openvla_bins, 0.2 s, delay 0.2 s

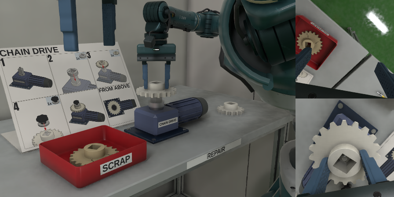R 26 -42 908, 1 97 25, -100 0 2, 51. L -94 -97 507, 1 97 25, -36 23 -90, 110. Base. Camera 1183, -1 -97 -25

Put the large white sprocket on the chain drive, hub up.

128 129 128 128 128 128 96 128 128 128 128 128 128 255 128 128 128
